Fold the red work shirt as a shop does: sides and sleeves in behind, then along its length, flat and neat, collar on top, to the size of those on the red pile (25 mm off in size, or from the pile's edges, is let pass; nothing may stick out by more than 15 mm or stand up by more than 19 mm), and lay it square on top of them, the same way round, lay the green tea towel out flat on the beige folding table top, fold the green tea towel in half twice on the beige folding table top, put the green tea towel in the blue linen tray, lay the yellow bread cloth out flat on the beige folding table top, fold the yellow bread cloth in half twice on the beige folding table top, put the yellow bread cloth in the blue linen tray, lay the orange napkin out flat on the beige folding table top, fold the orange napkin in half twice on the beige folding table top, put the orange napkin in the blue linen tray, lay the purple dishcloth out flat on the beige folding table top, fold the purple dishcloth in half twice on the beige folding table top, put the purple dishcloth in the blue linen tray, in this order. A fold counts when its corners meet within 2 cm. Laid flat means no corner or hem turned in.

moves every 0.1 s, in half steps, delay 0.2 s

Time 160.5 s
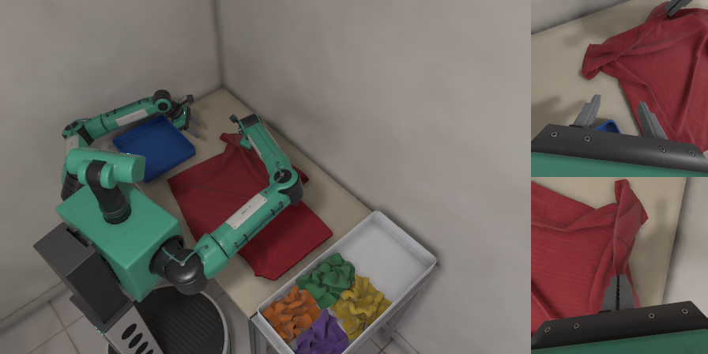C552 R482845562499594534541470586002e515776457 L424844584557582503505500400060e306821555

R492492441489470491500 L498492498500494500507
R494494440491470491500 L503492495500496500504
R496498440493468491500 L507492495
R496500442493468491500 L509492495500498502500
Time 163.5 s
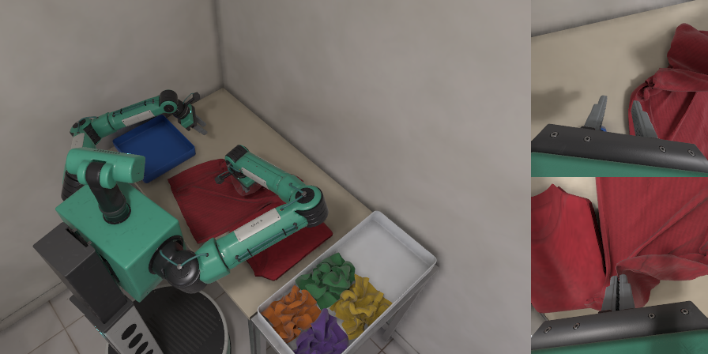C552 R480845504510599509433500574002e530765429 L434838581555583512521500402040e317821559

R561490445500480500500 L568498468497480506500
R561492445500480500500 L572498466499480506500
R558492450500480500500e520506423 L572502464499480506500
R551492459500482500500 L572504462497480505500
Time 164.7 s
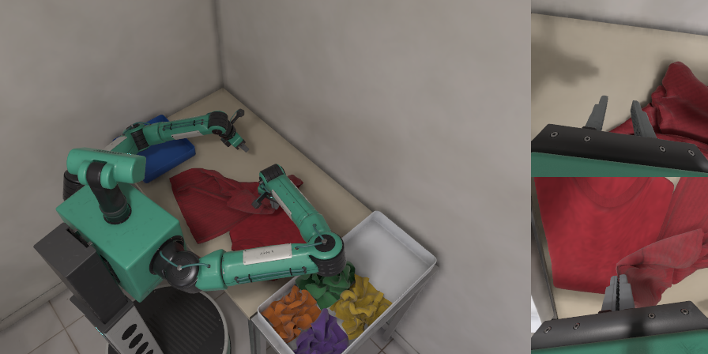C552 R507843485506599512414499550002e539769395 L476844560540589523557495418038e365827558

R523498489500492498500 L569520456494482501500
R521498489500490500500 L569520456494482501503
R521498491500490500500 L569520456494482499500
R521496491500492500500e498498488 L567518457494484499495
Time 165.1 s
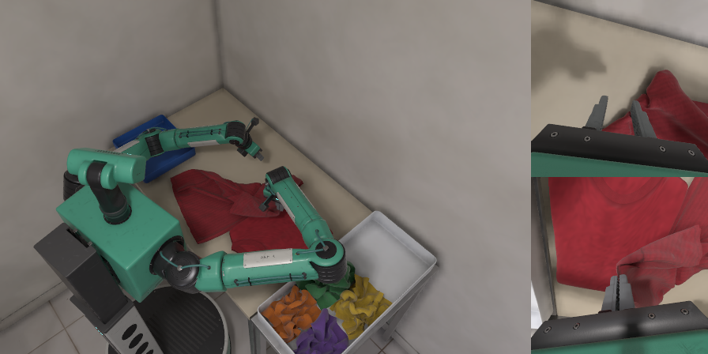C552 R513843482505599512410499544002e540770389 L493849550536590524568492427041e386828549

R521496491500492498500 L567516459496484499500e573492458
R521496491500492498500 L567518459496482501500
R519498491500492500500 L567516459496482499500
R517498492500492500500 L561518459494484499500
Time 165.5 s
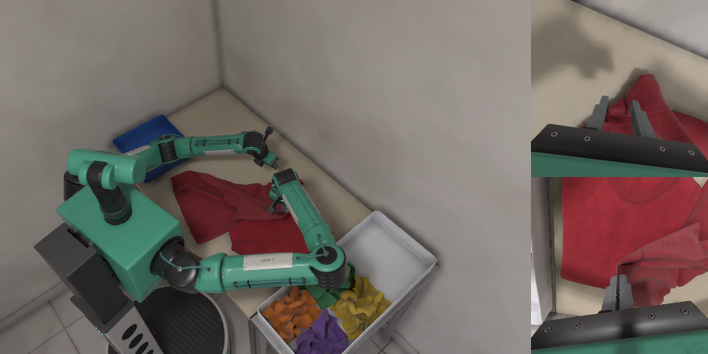C552 R518843480505599513408500539002e539770385 L508853541533591525577490437036e401827540

R515498492500494500500 L552512469496488499500
R509496495500496500500 L535506479496492501503
R504498497500496500500 L518502487498494500500
R500498498 L507500493
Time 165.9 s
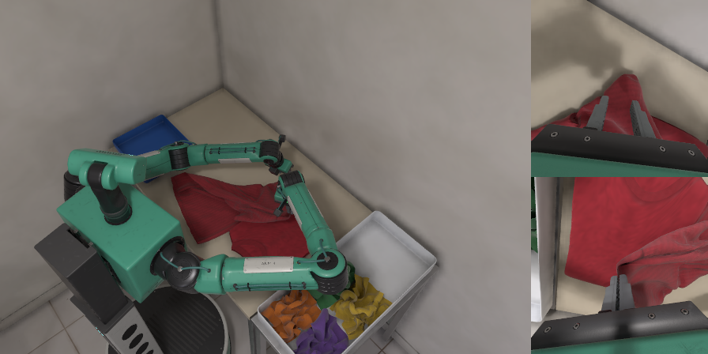C552 R522843479504599513406499535002e539772383 L520857534530592525583488445037e412825531

L499498496500500498496
L498498498
hold
hold
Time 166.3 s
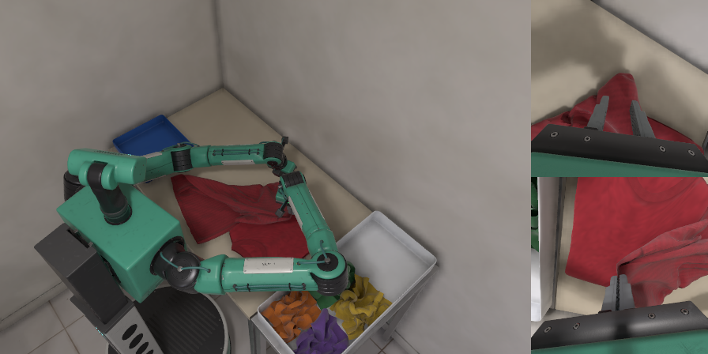C552 R522843479504599513406499534002e539772382 L521857533530592525583487446035e413825529

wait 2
R498496500 L496496501
R496496503 L494498503
L494498503
hold
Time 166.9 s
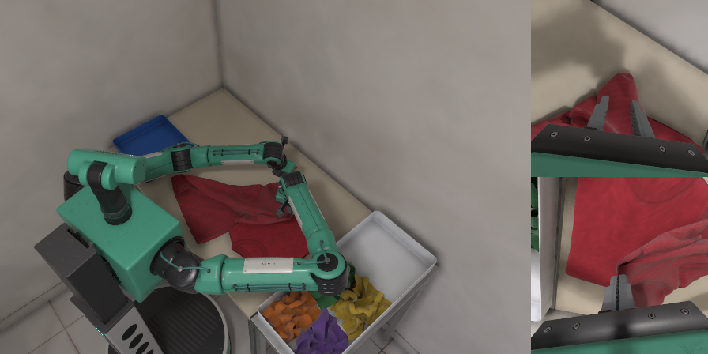C552 R522843479504599513406499534002e539772382 L521857533530592525583487446035e413825529

R496498501
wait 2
L500500498502498500500
L504500497502496502500
L511504492505494503500
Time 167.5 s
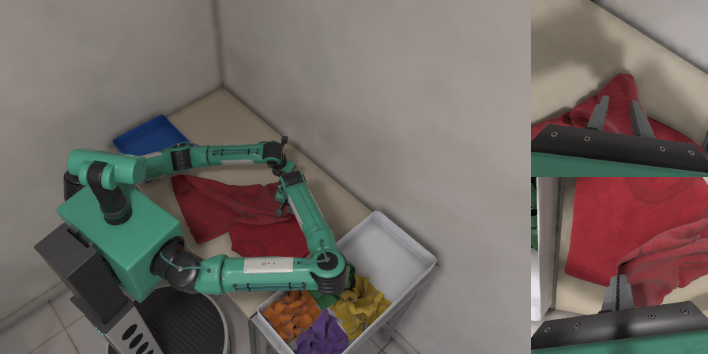C552 R522843479504599513406499534002e539772383 L521857534530592525583487446035e413825529

L519508489505492505500
L524512487507490507500
L529516488509486509500
L527520488509486509500
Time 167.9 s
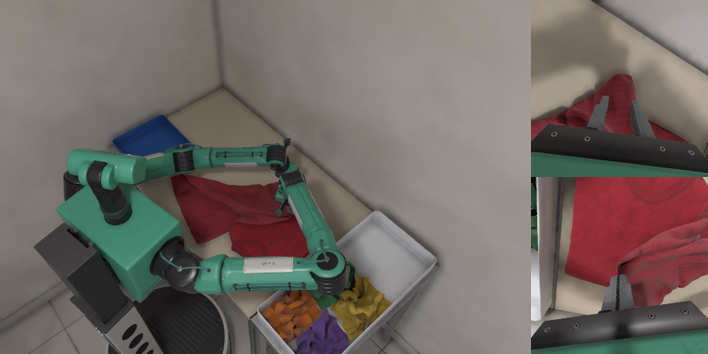C552 R522843479504599513406499534002e539772383 L523859533527592528585491449035e417824526

L525522493507488507500
L518526500505494503500
L513532504502498502500
L508536511
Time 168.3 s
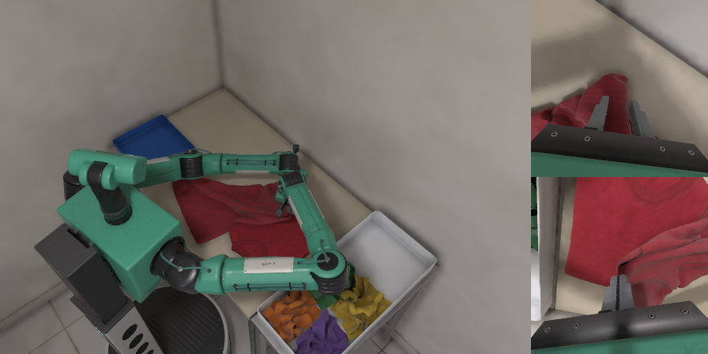C552 R522843479504599513406499534002e539772383 L530863531518592536590499457035e426819515

L504538512e513490478
L501534510e513480488
L501524508e514464496
L499516508e512458498
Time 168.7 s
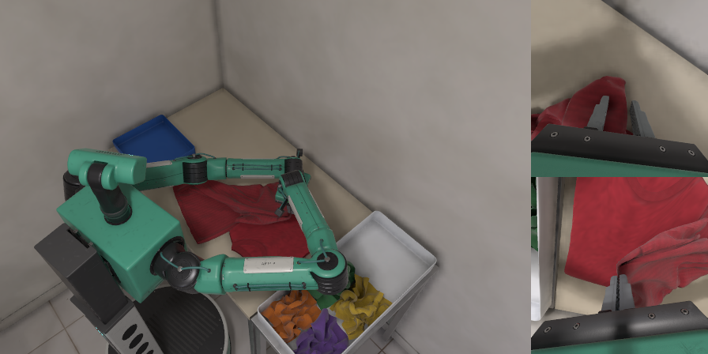C552 R522843479504599513406499534002e539771383 L533871532516592537591501458035e430817509

L495508509
hold
L494500499
hold
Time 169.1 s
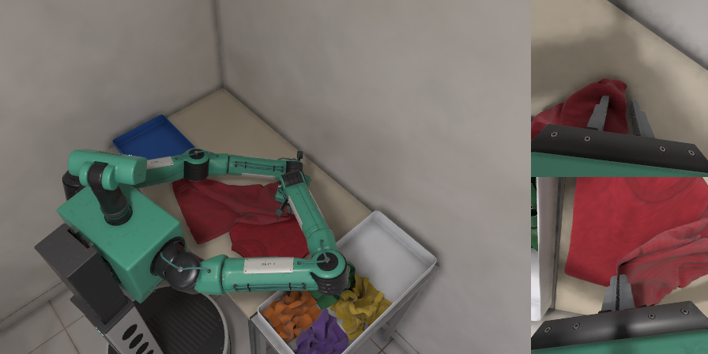C552 R522843479504599513406499534002e539772383 L533876534517591537591500458035e431811510

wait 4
L494498499
hold
L494498499
hold
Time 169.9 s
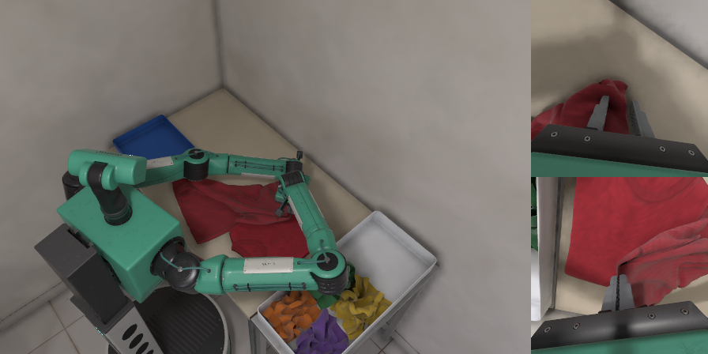C552 R522843479504599513406499534002e539772383 L533876534517592537591500458035e431811510

hold
L496498499500500500465
hold
hold
